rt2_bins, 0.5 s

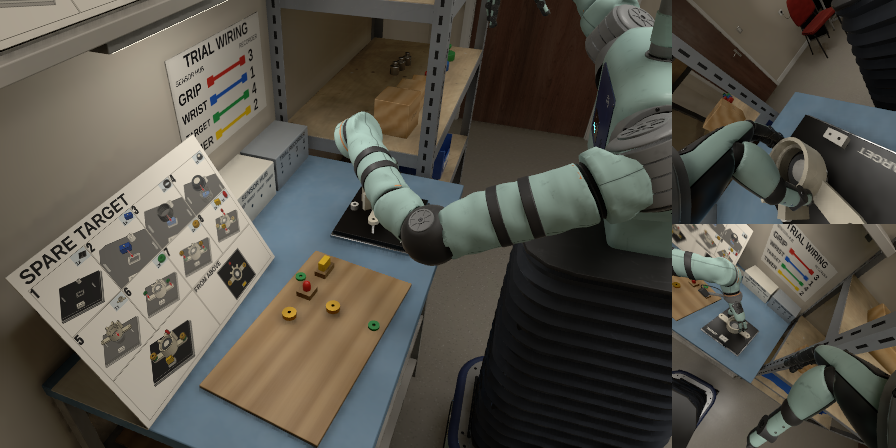R 267 -183 434, -34 7 -94, 92 -19 -34, 81, tips 13 -10 103, 18 89 104, 3 90 105. L 474 -24 86, 1 0 -100, 26 97 0, 63, tips 13 -4 105, 20 -79 105, 5 -79 105. Base. Camera 274 894 712, 26 -75 -61, -95 -32 0

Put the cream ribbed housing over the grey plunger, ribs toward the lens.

0 128 128 128 128 128 128 0 128 128 128 128 128 128 128 128 128 128 127 125 128 128 126 103 128 128 128 128 129 128 128 128 128 128 128 128
